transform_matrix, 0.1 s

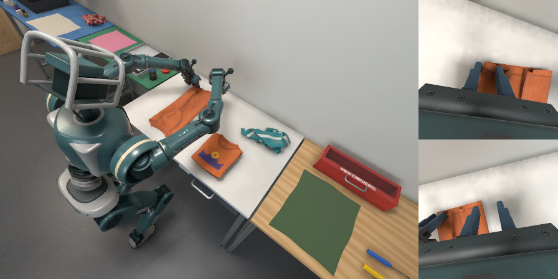R 712 -99 888, 50 16 -85, 9 -99 -13, 34. L 707 85 822, 48 -3 -87, 4 -100 6, 29. Base. Camera -128 -610 1690, 51 33 -80, 63 -77 9
right matrix: 0.863 0.089 0.497 0.712 0.013 -0.988 0.156 -0.099 0.504 -0.128 -0.854 0.888; gripper: 0.034
left matrix: 0.874 0.039 0.484 0.707 0.064 -0.997 -0.035 0.085 0.481 0.061 -0.875 0.822; gripper: 0.029
base: 0.000 0.000 0.000

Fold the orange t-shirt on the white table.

left matrix: 0.874 0.039 0.484 0.707 0.064 -0.997 -0.035 0.085 0.481 0.061 -0.875 0.819
